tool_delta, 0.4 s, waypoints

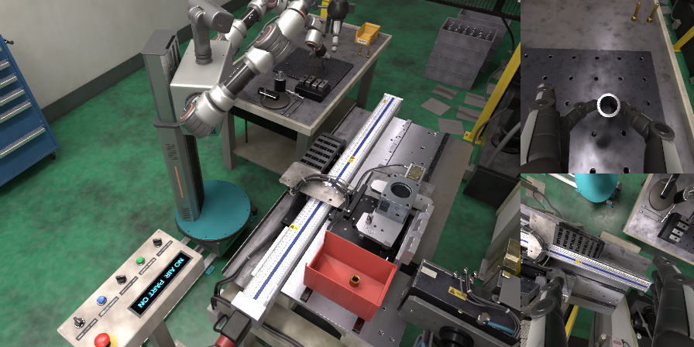R 281 674 1343, 0 100 0, 9 0 100, 126, tips 0 -75 145, 23 74 147, 0 74 147, -23 74 147. L 377 1137 2024, 39 77 51, 80 0 -60, 25, tips 0 24 144, 23 -84 143, 0 -19 146, -23 -80 145. Base. Camera 1140, 0 73 69, 100 0 0

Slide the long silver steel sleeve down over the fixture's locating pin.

R501499500 L566533379499501501485t500485494i500496497m500524490r500500500 B500500500
